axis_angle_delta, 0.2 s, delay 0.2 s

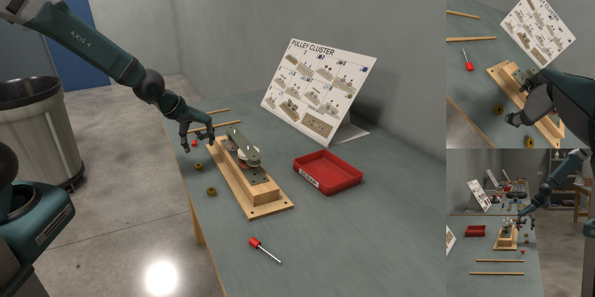R 372 -359 88, 0 0 -100, 63 -78 0, 39, tips 15 10 124, 15 84 125, 6 43 74. Base. Camera -323 -593 505, 84 20 -51, 19 -98 -7

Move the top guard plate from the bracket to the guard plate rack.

position: -0.6 -4.5 5.9; rotation: -0.01 0.00 -1.00 3.3; gripper: 3.9; thumb: 0.0 0.0 0.0; index: 0.0 0.0 0.0; middle: 0.0 0.0 0.0
base: 0.0 0.0 0.0
